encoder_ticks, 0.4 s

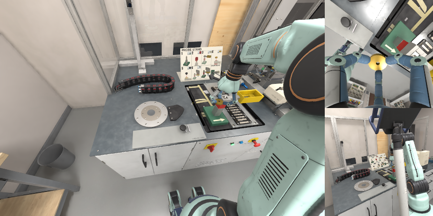R joints 22 11 94 4 67 60, 425 -170 1082, -1 0 -100, 11 -99 0, 37, tips 0 -29 133, 22 12 133, -22 12 133. Torso joints 250. Base. Camera 52 199 1497, 66 -10 -74, -14 -99 0
2302,2168,3122,2089,2813,2735,37,0,-29,133,22,12,133,-22,12,133,250,0,0,2048

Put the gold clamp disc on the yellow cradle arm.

2357,2292,2916,2093,2898,2684,22,0,-18,128,8,4,124,-6,5,123,250,0,0,2048
